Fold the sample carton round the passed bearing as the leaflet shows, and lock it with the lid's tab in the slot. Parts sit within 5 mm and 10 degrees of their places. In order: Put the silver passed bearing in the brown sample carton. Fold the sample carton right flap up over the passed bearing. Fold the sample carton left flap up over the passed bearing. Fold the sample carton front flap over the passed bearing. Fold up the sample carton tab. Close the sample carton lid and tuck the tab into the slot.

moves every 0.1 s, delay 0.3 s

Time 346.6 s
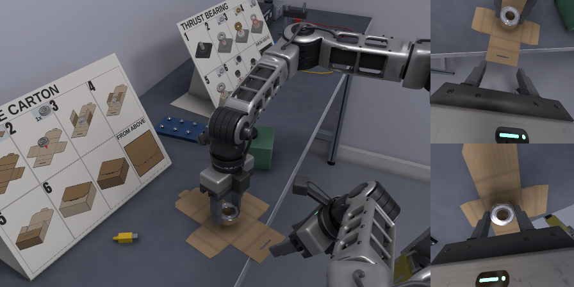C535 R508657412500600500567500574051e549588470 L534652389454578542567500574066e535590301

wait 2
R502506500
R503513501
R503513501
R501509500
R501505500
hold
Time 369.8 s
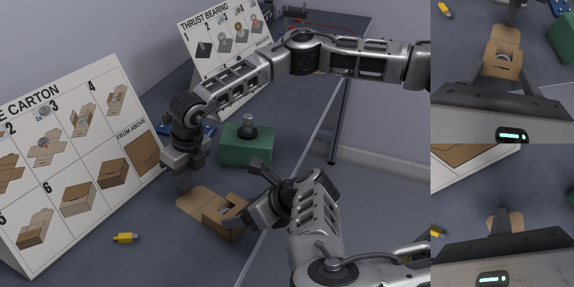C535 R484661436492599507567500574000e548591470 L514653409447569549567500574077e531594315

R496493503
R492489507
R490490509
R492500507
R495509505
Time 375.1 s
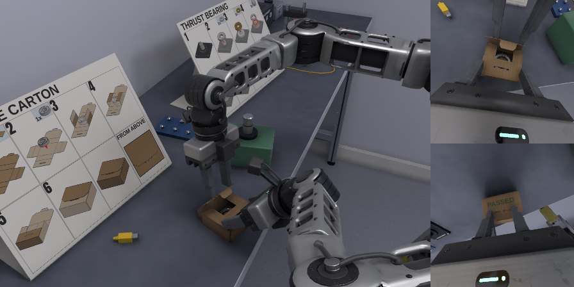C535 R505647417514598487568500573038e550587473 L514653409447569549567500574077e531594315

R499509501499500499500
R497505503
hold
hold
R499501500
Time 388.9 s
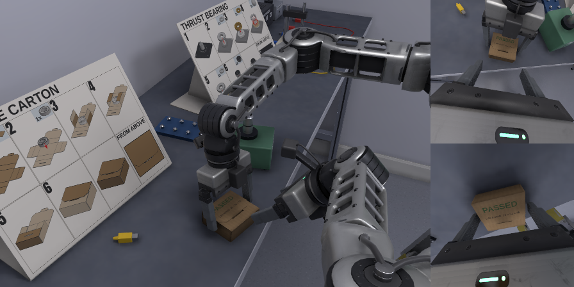C535 R510658413513598488568500573103e550592473 L527637397450574545567500574081e535581304

R493459506495500494500
R493465506495500494500
R496477504496500495500
R498491502
hold
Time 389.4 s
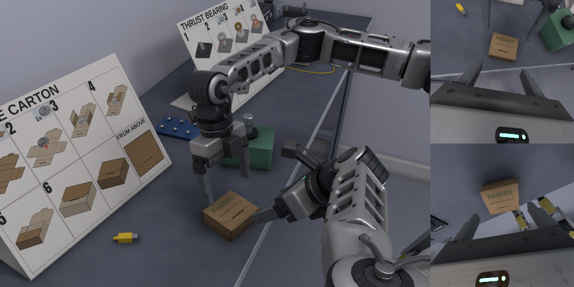C535 R508641415519597482568500573103e550585474 L527637397450574545567500574081e535581304

hold
R500500500
hold
hold
hold
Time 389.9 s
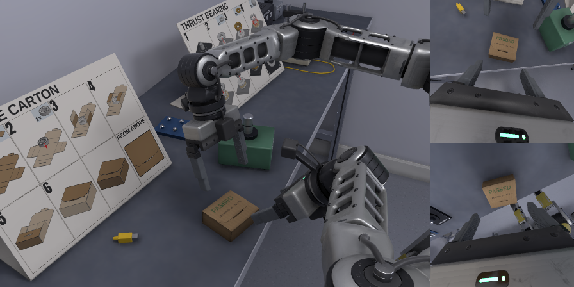C535 R507635416523595479568500573103e550584473 L527637397450574545567500574081e535581304

hold
hold
hold
hold
hold
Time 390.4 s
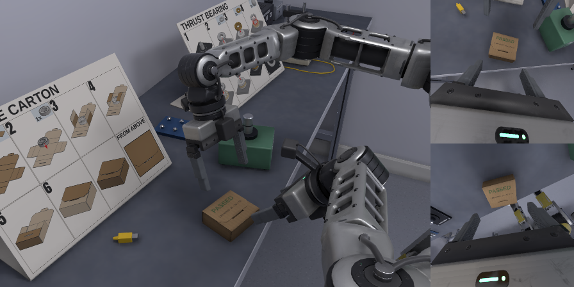C535 R507635416523595479568500573103e550584473 L527637397450574545567500574081e535581304

done
